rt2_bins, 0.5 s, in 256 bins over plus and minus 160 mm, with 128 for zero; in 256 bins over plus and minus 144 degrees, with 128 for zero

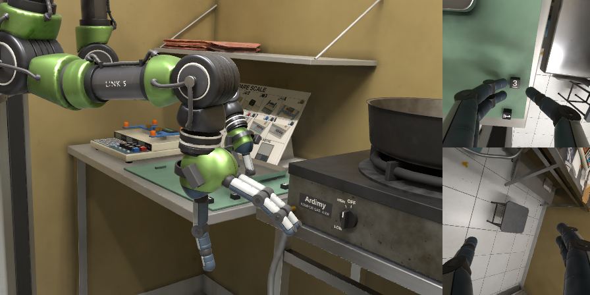R 334 -397 150, 48 -34 -81, 66 -47 59, 126, tips 0 -75 146, 12 74 147, -12 74 147. L 444 208 54, 0 -1 -100, 50 -86 1, 30, tips 0 24 145, 12 -23 147, -12 -23 147. Base. Camera 185 -1006 423, 17 96 -21, 99 -16 5

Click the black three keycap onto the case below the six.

0 128 128 128 128 128 128 0 128 128 128 128 128 128 128 128 128 127 130 108 128 128 128 194 128 128 128 128 128 128 128 128 128 128 128 128
